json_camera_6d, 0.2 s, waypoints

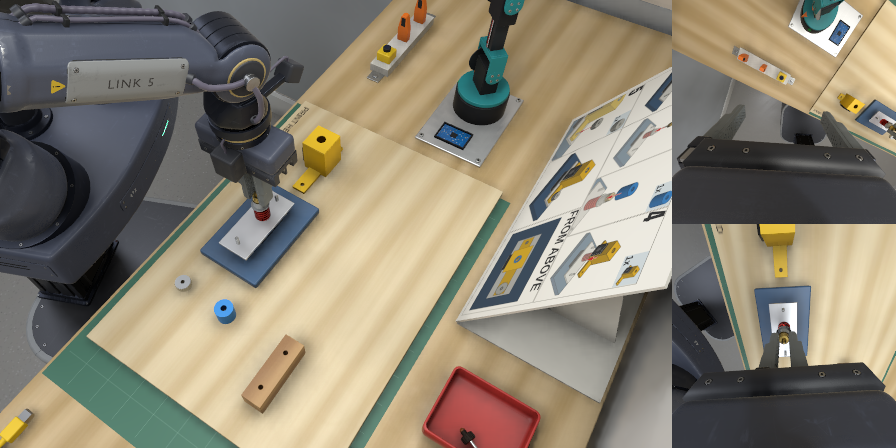R -103 -43 746, 2 54 84, 85 43 -30, 14. L 69 -421 795, 2 55 84, -19 82 -53, 110. Base. Camera 1459, -2 -55 -84
{"right": {"position": [-0.103, -0.043, 0.746], "rotation": [0.529, -0.719, 0.451, 0.848, 0.434, -0.303], "gripper": 0.014}, "left": {"position": [0.069, -0.421, 0.795], "rotation": [0.982, 0.147, -0.122, -0.190, 0.825, -0.533], "gripper": 0.110}, "base": [0.000, 0.000, 0.000]}

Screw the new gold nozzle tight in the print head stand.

{"right": {"position": [-0.103, -0.043, 0.746], "rotation": [0.675, -0.628, 0.388, 0.738, 0.558, -0.380], "gripper": 0.000}, "left": {"position": [0.069, -0.420, 0.795], "rotation": [0.982, 0.147, -0.123, -0.190, 0.825, -0.533], "gripper": 0.110}, "base": [0.000, 0.000, 0.000]}
